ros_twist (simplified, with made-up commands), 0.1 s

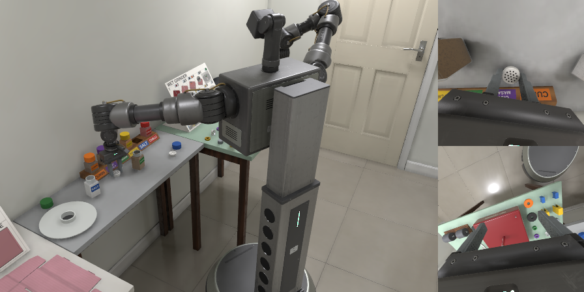R 371 -369 262, 0 0 -100, -31 95 0, 110. L 520 480 22, 0 0 -100, -17 99 0, 35. Base. Camera -905 927 996, 70 -51 -51, -59 -81 0

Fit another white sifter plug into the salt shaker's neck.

right_twist: {linear: {x: 0.000, y: 0.000, z: 0.000}, angular: {x: 0.00, y: 0.00, z: 0.00}}
right_gripper: {position: 0.110}
left_twist: {linear: {x: -0.013, y: 0.024, z: 0.059}, angular: {x: 0.00, y: 0.00, z: 0.00}}
left_gripper: {position: 0.022}
cmd_vel: {linear: {x: 0.000, y: 0.000}, angular: {z: 0.00}}
